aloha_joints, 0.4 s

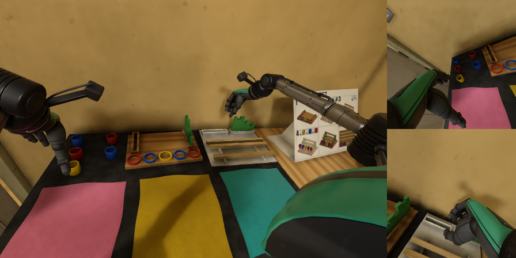R joints 45 85 -35 73 92 -48 18, 541 -606 959, 19 25 -95, 88 -48 4, 28, tips 15 25 124, 21 68 125, 4 69 125, -12 69 122, -28 70 109. L joints 61 2 -40 100 13 -110 43, 539 -11 1006, 0 0 -100, -100 0 0, 96, tips 15 12 123, 21 -106 124, 4 -106 125, -13 -107 122, -28 -104 102. Torso joints 231. Base. Head -38 28. Camera 136 -53 1301, 62 -54 -56, -61 -79 9
[1.063, 0.040, -0.699, 1.742, 0.223, -1.924, 0.752, 1.00, 0.015, 0.012, 0.123, 0.021, -0.106, 0.124, 0.004, -0.106, 0.125, -0.013, -0.107, 0.122, -0.028, -0.104, 0.102, 0.790, 1.486, -0.612, 1.272, 1.604, -0.846, 0.310, 0.29, 0.015, 0.025, 0.124, 0.021, 0.068, 0.125, 0.004, 0.069, 0.125, -0.012, 0.069, 0.122, -0.028, 0.070, 0.109, 0.231, 0.000, 0.000, 0.000, -0.662, 0.490]

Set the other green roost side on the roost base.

[1.062, 0.041, -0.698, 1.743, 0.223, -1.924, 0.751, 1.00, 0.015, 0.012, 0.123, 0.021, -0.106, 0.124, 0.004, -0.106, 0.125, -0.013, -0.107, 0.122, -0.028, -0.104, 0.102, 0.791, 1.486, -0.612, 1.274, 1.603, -0.846, 0.312, 0.30, 0.015, 0.025, 0.124, 0.021, 0.068, 0.125, 0.004, 0.068, 0.125, -0.013, 0.069, 0.122, -0.028, 0.070, 0.109, 0.231, -0.036, -0.058, 0.000, -0.662, 0.490]
